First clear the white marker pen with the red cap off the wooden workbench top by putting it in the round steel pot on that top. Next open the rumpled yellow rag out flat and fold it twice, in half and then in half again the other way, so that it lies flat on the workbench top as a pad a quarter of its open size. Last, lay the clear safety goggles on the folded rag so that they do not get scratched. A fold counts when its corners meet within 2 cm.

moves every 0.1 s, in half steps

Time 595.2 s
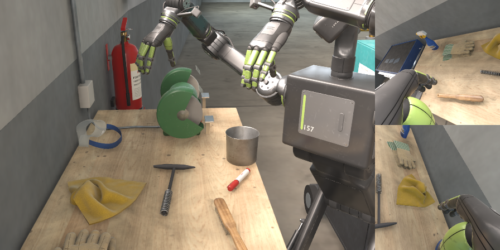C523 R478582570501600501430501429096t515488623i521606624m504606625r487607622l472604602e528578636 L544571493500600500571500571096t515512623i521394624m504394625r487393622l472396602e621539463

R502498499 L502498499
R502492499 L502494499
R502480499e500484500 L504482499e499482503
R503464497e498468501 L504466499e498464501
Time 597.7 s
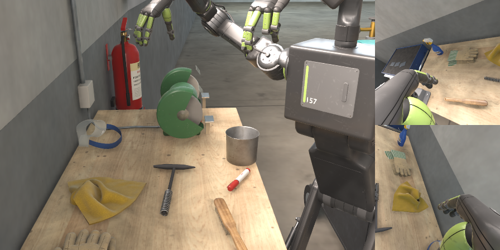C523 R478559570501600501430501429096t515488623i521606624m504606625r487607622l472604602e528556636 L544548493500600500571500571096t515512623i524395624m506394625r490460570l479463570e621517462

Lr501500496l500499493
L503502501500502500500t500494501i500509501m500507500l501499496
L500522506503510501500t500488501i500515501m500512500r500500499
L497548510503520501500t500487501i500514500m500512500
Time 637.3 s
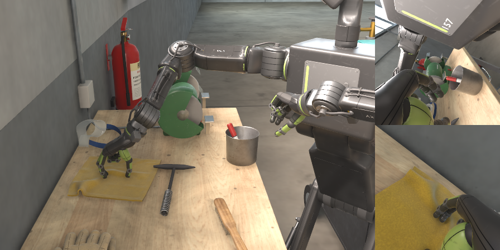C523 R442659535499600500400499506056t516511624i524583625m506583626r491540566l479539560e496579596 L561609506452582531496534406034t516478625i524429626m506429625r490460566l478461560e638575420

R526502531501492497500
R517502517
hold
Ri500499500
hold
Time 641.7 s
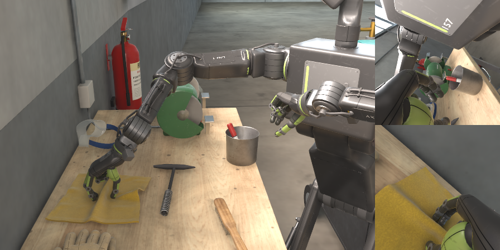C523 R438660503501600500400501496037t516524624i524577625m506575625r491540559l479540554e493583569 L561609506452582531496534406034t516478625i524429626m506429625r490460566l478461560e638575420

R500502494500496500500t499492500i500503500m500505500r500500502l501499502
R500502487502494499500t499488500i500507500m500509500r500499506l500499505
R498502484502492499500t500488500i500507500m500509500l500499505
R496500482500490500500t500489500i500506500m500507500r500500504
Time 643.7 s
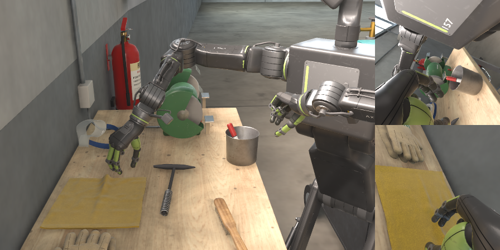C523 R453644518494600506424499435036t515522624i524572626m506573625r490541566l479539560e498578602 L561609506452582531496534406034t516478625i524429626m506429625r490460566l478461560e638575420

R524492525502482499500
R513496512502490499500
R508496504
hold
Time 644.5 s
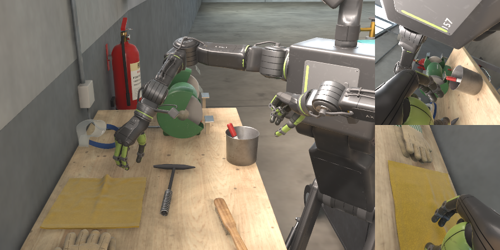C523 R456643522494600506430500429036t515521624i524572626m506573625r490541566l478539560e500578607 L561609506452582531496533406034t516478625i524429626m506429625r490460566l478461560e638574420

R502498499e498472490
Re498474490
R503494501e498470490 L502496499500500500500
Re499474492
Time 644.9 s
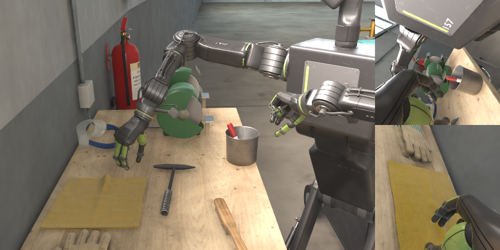C523 R456643522494600506430500429036t515521624i524572626m506573625r490541566l478539560e500572605 L561609506452582531496534406034t516478625i524429626m506429625r490460566l478461560e638575420

Re500472487 L504500501
R503498501e500474487
R503496501
hold
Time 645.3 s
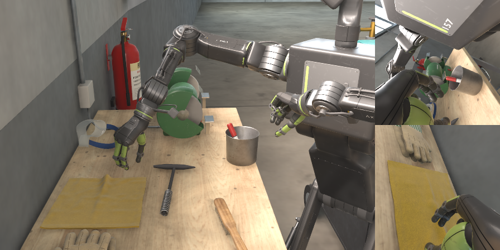C523 R456643522494600506430500429036t515521624i524572626m506573625r490541566l478539560e500567604 L561609506452582531496534406034t516478625i524429626m506429625r490460566l478461560e638575420

hold
R503500501 L502498499
R507518508497500497500
R512540517493502492500
R516554522491504493500
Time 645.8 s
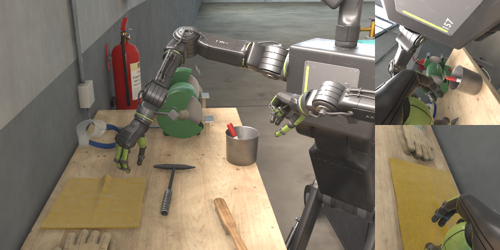C523 R457648523497600504429500429036t515521624i524572626m506573625r490541566l478539560e500569605 L561609506452582531496534406034t516478625i524429626m506429625r490460566l478461560e638575420

R516556520491502493500
R511550513
R506540504
R504524499
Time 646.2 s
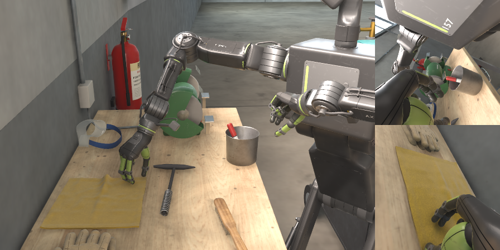C523 R458658526500600500428500430036t515521624i524572626m506573625r490541566l478539560e500574606 L561609506452582531496534406034t516478625i524429626m506429625r490460566l478461560e638575420

R504510499
hold
Ri501502500
R507504502
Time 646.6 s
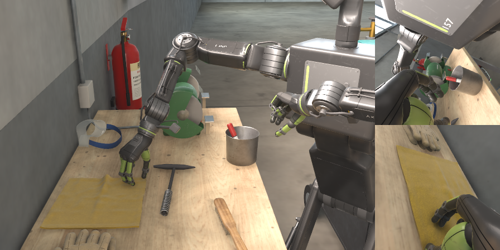C523 R458659526499600500428499430036t514521624i523571625m506572625r490541566l478539560e499574606 L561609506452582531496534406034t516478625i524429626m506429625r490460566l478461560e638575420

R509504501
R511504500t501500501m501500500
R513504502t501504501i500496500m501496500
Ri500495500m500495500
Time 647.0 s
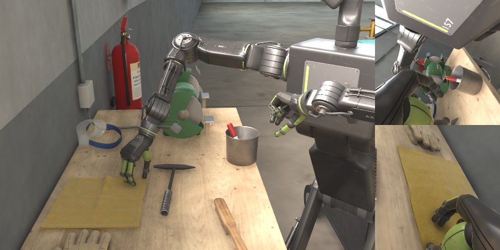C523 R459659526499600500428499430034t514523624i524572625m507572625r490541566l478539560e500575606 L561609506452582531496534406034t516478625i524429626m506429625r490460566l478461560e638575420

R507502502t501505500
Rt502506500i500495500m500495500
Rt502506500i500495500m500495500
Rt501505500i500495500m500495500
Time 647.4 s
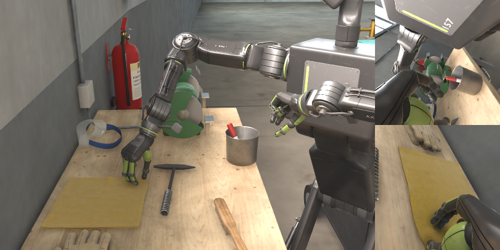C523 R460659526499600500429500430023t514528625i524566626m507565625r490541566l478539560e500575606 L561609506452582531496534406034t516478625i524429626m506429625r490460566l478461560e638575420

Rt501505500i500494500m500495500
R503504503t501506500i500494500m500495500
Rt501506500i500494500m500495500
Rt500506500i500494500m500495500
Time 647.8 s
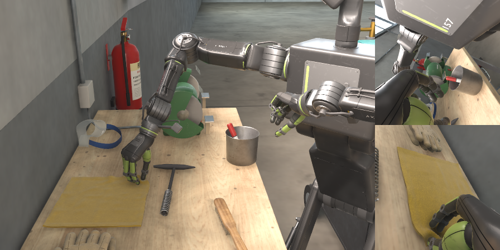C523 R460659526499600500429499430012t515533625i524560626m506560625r490541566l478539560e500575606 L561609506452582531496534406034t516478625i524429626m506429625r490460566l478461560e638575420

Rt500507500i500494500m500495500
R503502503t500507500i500493500m500495500
Rt500507499i499493499m500494500
R503504503t500509499i499492499m500494500
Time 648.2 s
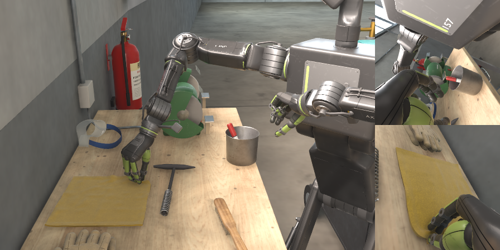C523 R460659526499600500429499430002t515537626i524553626m507555626r490541566l478539560e500575607 L561609506452582531496534406034t516478625i524429626m506429625r490460566l478461560e638575420

Rt500504499i499493498m500493499
Rt501507498i499497499m499497498
Rt501513496i498495498m499494497r500500499l500500499
Rt501518494i498493498m499492496r500500497l501500497
R503502503t502520493i498492497m499491495
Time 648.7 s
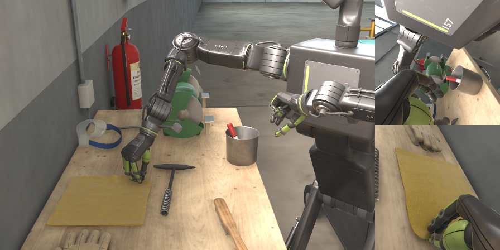C523 R460659526499600500429499430000t514537626i524551626m507554626r490541565l479539559e500575607 L561609506452582531496534406034t516478625i524429626m506429625r490460566l478461560e638575420

Rr500500497l501501497
Rr500500497l501500497
Rm499491496
Rr500500497l500500498
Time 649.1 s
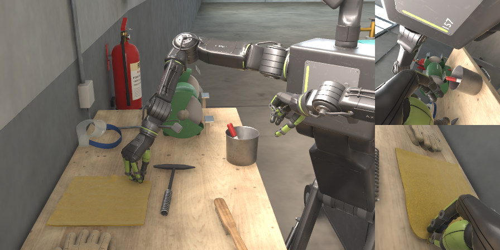C523 R460659526500600500429500430000t514538626i524550625m506554626r490540561l479539555e500575606 L561609506452582531496534406034t516478625i524429626m506429625r490460566l478461560e638575420

R501500502r500500497l500500498
R488486490l500500498e497500491
R472470474500496500500r500501497l500501498e493500479
R462458459500490500500e486506467
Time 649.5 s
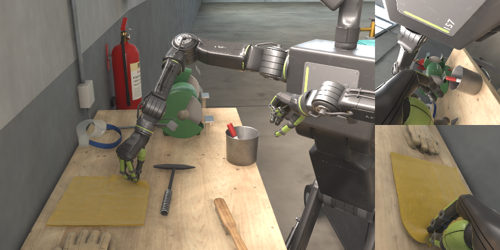C523 R456656522500600500430500429000t514538626i524549625m506554626r490541558l479540552e499575604 L561609506452582531496534406034t516478625i524429626m506429625r490460566l478461560e638575420

R459458451500486500500l500501499e486504460
R456470442500478500500r499501499l500501499e481504441
R453480436503470501500
R455478427499464504500r499501499l500501499
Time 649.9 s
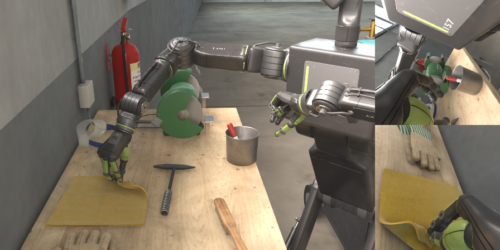C523 R446650509501600501444501417000t515541625i523546624m506554627r490542556l478541551e495576593 L561609506452582531496534406034t516478625i524429626m506429625r490460566l478461560e638575420

R457482422500458506500r500502499
R464480417499446509500
R474478416496438512500e499562398
R509478424495428515500
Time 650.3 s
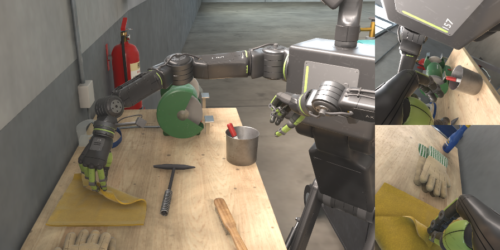C523 R439646491495600498483497402000t516541625i524548625m506554627r490543556l478542551e493585573 L561609506452582531496534406034t516478625i524429626m506429625r490460566l478461560e638575420

R549476436497420516500
R577474442497418516500
R591482450500422513500
R579506465502432512500
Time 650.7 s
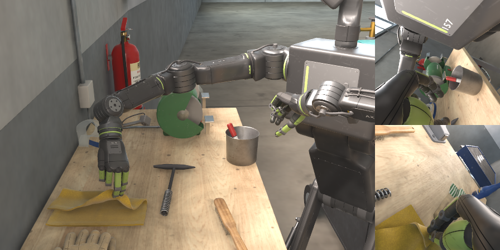C523 R454643479488599491541496409000t516542625i524548625m505553626r490543556l478542551e495588562 L561609506452582531496534406034t516478625i524429626m506429625r490460566l478461560e638574420

R557532482500442513500
R534548500499454515500
R517552511497464516500t500514495
R506536511497476510500
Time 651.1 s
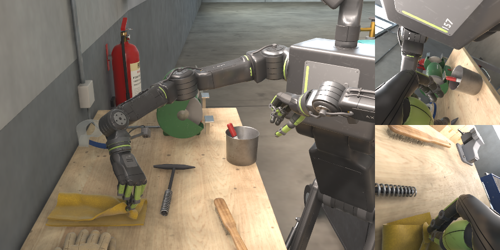C523 R460653479482597485567501426000t516542625i524549625m505553626r490543556l478542551e496593559 L561609506452582531496534406034t516478625i524429626m506429625r490460566l478461560e638575420

R504514505
Re501494491
hold
R503496501
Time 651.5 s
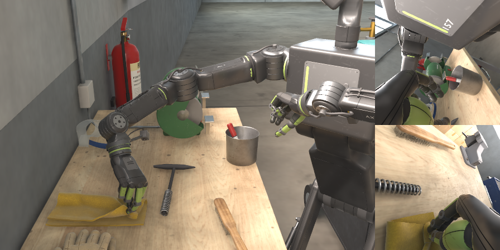C523 R460654479482597484569501428000t516542625i524549625m505553626r490543556l478542551e496594558 L561609506452582531496534406034t516478625i524429626m506429625r490460566l478461560e638575420

hold
hold
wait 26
R502498499502506499500
R500498500502514495500t499503498i500503500m501501498r500499502l500499501
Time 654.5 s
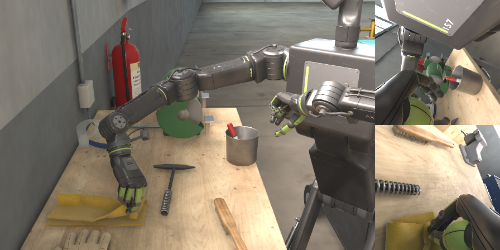C523 R460654479482597486567501425000t516542625i524549625m505553626r490543556l478542551e496594558 L561609506452582531496534406034t516478625i524429626m506429625r490460566l478461560e638575420

R499496498505522490500t499483501i501519502m501517500r500498505l501498505
R497496497507528489500t499475500i500529501m501524499r500496507l500499506
R496496495507532489500t498467499m500522499r500498507l501498507
R495498498506534487500t499479499i499518498m500517499r500499505
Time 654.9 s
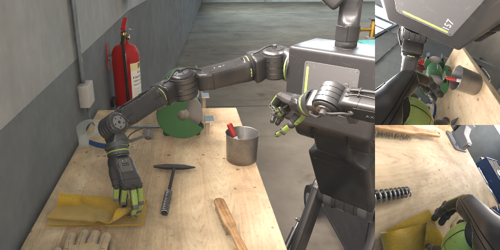C523 R458654478489599494549500413046t515516624i525577626m506577625r490540564l478539558e496593557 L561609506452582531496534406034t516478625i524429626m506429625r490460566l478461560e638575420

R494498496505534485500i499509499m500509500r500501503
R494498496506532487500t500497500m500504500r500500502l500500501
R497496497505528490500
R499496498504522492500
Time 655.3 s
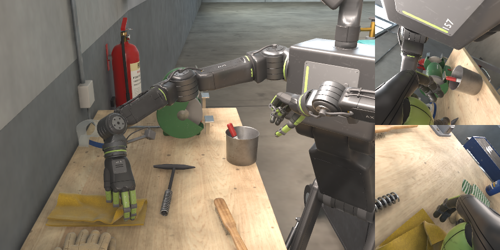C523 R457654477498600499529500404059t515510624i524583626m506583625r490540566l479539559e497593556 L561609506452582531496534406034t516478625i524429626m506429625r490460566l478461560e638575420

R500496500502516495500
R500496500501510497500t500501500
hold
hold
R504498501500500500500
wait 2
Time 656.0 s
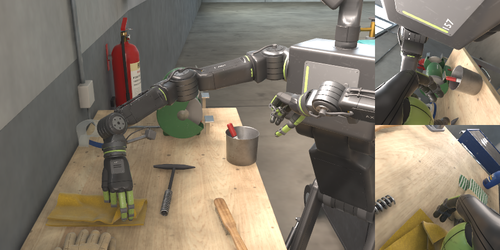C523 R457654477500600500523500403058t515511624i524583626m506583625r490540566l478539560e497593556 L561609506452582531496534406034t516478625i524429626m506429625r490460566l478461560e638575420

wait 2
R502498499t500513500i500488500m500488500
R500498500t500506500i500495500m500495500
R500498500t500505500i500495500m500495500
Rt500503500i500494500m500495500 L503498501
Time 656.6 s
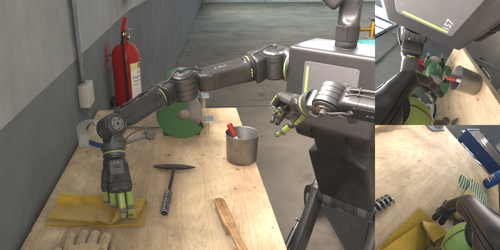C523 R456654477500600500523500403044t515518624i524577626m506577625r490540566l478539560e497593555 L561609506452582531496534406034t516478625i524429626m506429625r490460566l478461560e638575420

Rt500503500i500494500m500495500
Rt500503500i500494500m500495500
Rt500504500i500493500m500495500
Rt500504500m500495500
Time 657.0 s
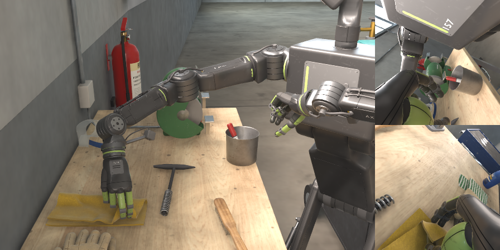C523 R456654477500600500523500403034t515521624i524569626m506570625r490540566l478539560e497593555 L561609506452582531496534406034t516478625i524429626m506429625r490460566l478461560e638575420

Rt500504500i500493499m500495500
Rt500504500i500493499m500495500
Rt500504500i500494500m500495500
Rt500504500i500496500m500495500
